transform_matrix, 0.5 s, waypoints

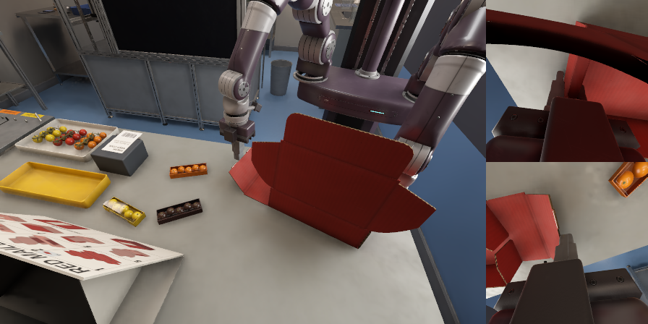R 469 -272 72, 1 5 -100, -4 -100 -5, 0. L 482 124 20, 0 1 -100, -4 -100 -1, 13. Base. Camera 927 -4 527, -64 -36 -68, -49 87 0
right matrix: 0.999 -0.040 0.007 0.469 -0.041 -0.998 0.050 -0.272 0.005 -0.050 -0.999 0.072; gripper: 0.000
left matrix: 0.999 -0.037 0.002 0.482 -0.037 -0.999 0.014 0.124 0.001 -0.014 -1.000 0.020; gripper: 0.013
base: 0.000 0.000 0.000

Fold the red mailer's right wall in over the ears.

right matrix: 0.995 -0.031 0.097 0.469 -0.068 -0.913 0.403 -0.302 0.076 -0.407 -0.910 0.021
left matrix: 0.999 -0.036 -0.006 0.482 -0.035 -0.999 0.034 0.123 -0.007 -0.034 -0.999 0.017; gripper: 0.004
